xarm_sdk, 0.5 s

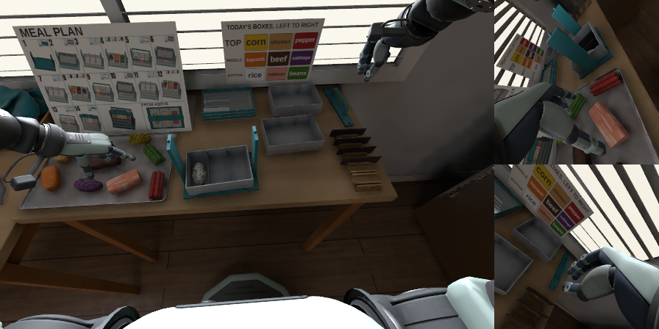R 543 -304 235, 0 0 -100, 99 -11 0, 13, tips 13 27 104, 20 52 105, 5 52 106, -8 34 56. L 429 301 88, 4 3 -100, -48 88 1, 60, tips 13 10 103, 13 -87 104, 5 -37 62, -8 -34 55. Base. Head -4 55. Camera 128 -9 502, 56 -3 -82, -7 -100 0
right.set_servo_cartesian([542.8, -304.3, 234.8, -179.9, -0.1, 84.0])
right.set_gripper_position(134)
right.move_thumb(12.6, 26.6, 104.4)
right.move_index(19.5, 51.5, 105.1)
right.move_middle(5.3, 52.2, 105.8)
right.move_ring(-8.1, 34.0, 55.5)
left.set_servo_cartesian([428.7, 300.5, 87.8, 179.5, 2.7, -151.3])
left.set_gripper_position(630)
left.move_thumb(12.8, 10.5, 103.1)
left.move_index(12.9, -87.1, 104.5)
left.move_middle(5.2, -36.5, 62.0)
left.move_ring(-8.4, -34.0, 55.4)
base.move(0.0, 0.0, 0.0)
head.move(-3.8, 55.3)

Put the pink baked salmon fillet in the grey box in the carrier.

right.set_servo_cartesian([541.4, -300.5, 236.7, -180.1, 0.1, 84.0])
right.set_gripper_position(135)
right.move_thumb(12.3, 25.9, 104.4)
right.move_index(19.5, 51.3, 105.9)
right.move_ring(-8.2, 34.0, 55.6)
left.set_servo_cartesian([427.4, 303.8, 87.4, 179.8, 2.7, -151.3])
left.move_thumb(12.9, 10.6, 103.1)
left.move_index(12.9, -88.6, 103.9)
left.move_middle(5.2, -36.7, 61.3)
left.move_ring(-8.4, -34.0, 55.5)
base.move(-0.4, 1.0, 0.0)
